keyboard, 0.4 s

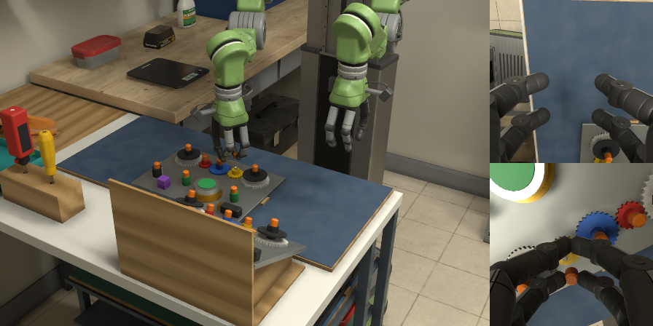R -41 713 1270, 0 100 2, -48 -2 88, 0, tips 18 -5 145, 18 6 145, -18 12 147, -18 -12 147. L 218 642 1209, 0 100 0, -53 0 -85, 40, tips 19 28 147, 18 -28 147, -18 -28 146, -18 28 146. Base. Camera 793, 0 50 86, 100 1 0

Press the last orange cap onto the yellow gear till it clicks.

R> d1 f12 s7 L> d10 r2 s1
